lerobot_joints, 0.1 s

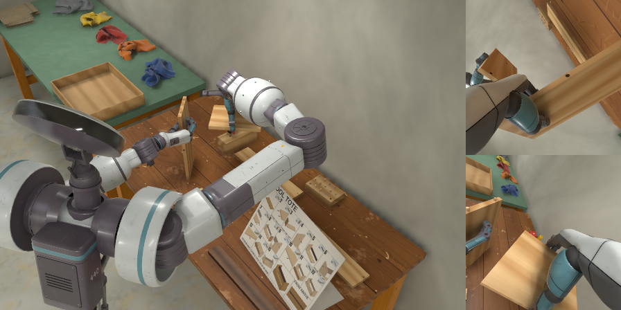R joints 113 39 -103 91 67 -60 49, 836 -150 374, 0 -9 -100, 99 17 -2, 119, tips 22 -26 145, 30 139 149, 6 139 149. L joints 45 31 -44 98 -14 -20 -33, 858 88 276, 98 20 -2, -20 98 -1, 8, tips 22 -44 153, 30 -72 155, 5 -72 153. Torso joints 540. Base. Camera -617 -596 1500, 72 23 -66, 29 -96 -1
{"right_j1.pos": 112.5, "right_j2.pos": 39.1, "right_j3.pos": -102.6, "right_j4.pos": 90.6, "right_j5.pos": 66.9, "right_j6.pos": -60.4, "right_j7.pos": 48.6, "right_grip.pos": 100, "right_thumb_x.pos": 22.0, "right_thumb_y.pos": -25.9, "right_thumb_z.pos": 144.7, "right_index_x.pos": 30.1, "right_index_y.pos": 139.1, "right_index_z.pos": 148.5, "right_middle_x.pos": 6.1, "right_middle_y.pos": 139.1, "right_middle_z.pos": 149.4, "left_j1.pos": 45.5, "left_j2.pos": 30.6, "left_j3.pos": -43.9, "left_j4.pos": 97.8, "left_j5.pos": -13.7, "left_j6.pos": -20.1, "left_j7.pos": -32.6, "left_grip.pos": 7, "left_thumb_x.pos": 21.8, "left_thumb_y.pos": -43.6, "left_thumb_z.pos": 152.9, "left_index_x.pos": 29.6, "left_index_y.pos": -71.8, "left_index_z.pos": 154.7, "left_middle_x.pos": 5.3, "left_middle_y.pos": -72.3, "left_middle_z.pos": 153.4, "t1.pos": 539.9, "forward.pos": 0.0, "left.pos": 0.0, "turn_left.pos": 0.0}

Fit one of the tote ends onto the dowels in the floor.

{"right_j1.pos": 113.6, "right_j2.pos": 33.7, "right_j3.pos": -101.4, "right_j4.pos": 86.5, "right_j5.pos": 69.3, "right_j6.pos": -61.8, "right_j7.pos": 47.9, "right_grip.pos": 100, "right_thumb_x.pos": 20.1, "right_thumb_y.pos": -15.8, "right_thumb_z.pos": 147.7, "right_index_x.pos": 29.3, "right_index_y.pos": 122.9, "right_index_z.pos": 153.9, "right_middle_x.pos": 5.7, "right_middle_y.pos": 132.1, "right_middle_z.pos": 150.7, "left_j1.pos": 45.5, "left_j2.pos": 30.7, "left_j3.pos": -44.0, "left_j4.pos": 97.8, "left_j5.pos": -13.6, "left_j6.pos": -20.1, "left_j7.pos": -32.6, "left_grip.pos": 0, "left_thumb_x.pos": 27.1, "left_thumb_y.pos": -88.6, "left_thumb_z.pos": 130.0, "left_index_x.pos": 28.2, "left_index_y.pos": -37.7, "left_index_z.pos": 137.6, "left_middle_x.pos": 6.2, "left_middle_y.pos": -57.5, "left_middle_z.pos": 145.8, "t1.pos": 539.9, "forward.pos": 0.0, "left.pos": 0.0, "turn_left.pos": 0.0}
